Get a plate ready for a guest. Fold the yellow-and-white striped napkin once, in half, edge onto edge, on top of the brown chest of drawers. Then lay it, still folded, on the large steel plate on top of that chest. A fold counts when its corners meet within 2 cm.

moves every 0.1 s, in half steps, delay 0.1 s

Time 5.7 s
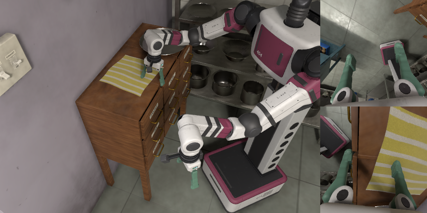C548 R485732500490599492412495547100e539693537 L522728367500600500461500592100e576688393

hold
hold
R500502500
hold
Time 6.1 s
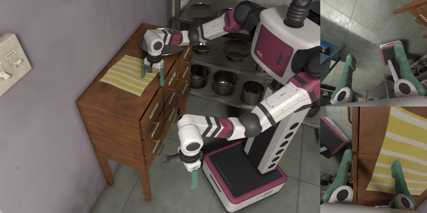C548 R486733500490599492412495547100e539693537 L522728368500600500461500592100e576688393

hold
R500502500
hold
R501502501
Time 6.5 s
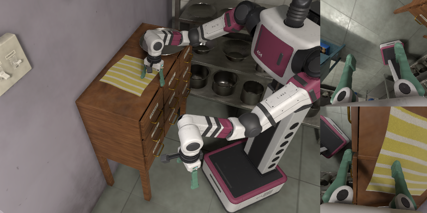C548 R485733500490599492412495547100e539693537 L522728368500600500461500592100e576688393

R501502501
R500502500
R500504500
hold
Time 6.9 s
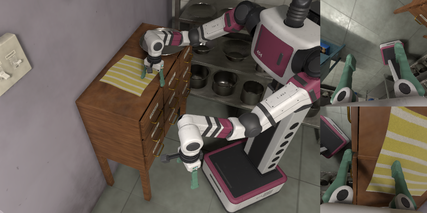C548 R486734500490599491412495547100e540693537 L522728368500600500461500592100e576688393

hold
hold
R500500500
R500502500
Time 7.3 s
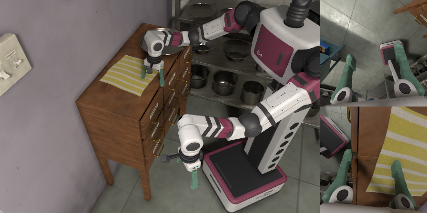C548 R486734500490599492412495547100e540693537 L522728368500600500461500592100e576688393

hold
R500502500
R500502500
R501502499
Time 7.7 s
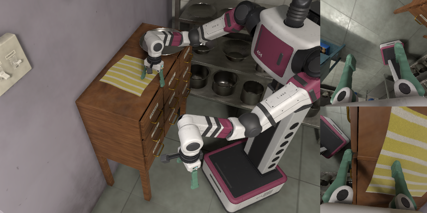C548 R485735500490599491412495547100e540693537 L522728368500600500461500592100e576688393

R501502499
R500502500
R500502500
R500504500
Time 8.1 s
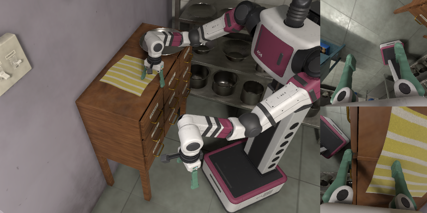C548 R486735500489599492412495547100e540694537 L522728368500600500461500592100e576688393

hold
hold
R504502499500498500480
R510502499501500501469
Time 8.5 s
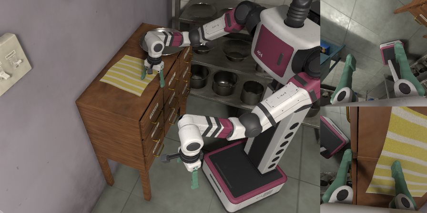C548 R486735500489599492412494546100e540694537 L522728367500600500461500592100e576688393

R513502496501500501500
R513500496501500501460
R514500497501500501500
R513502496501500501464
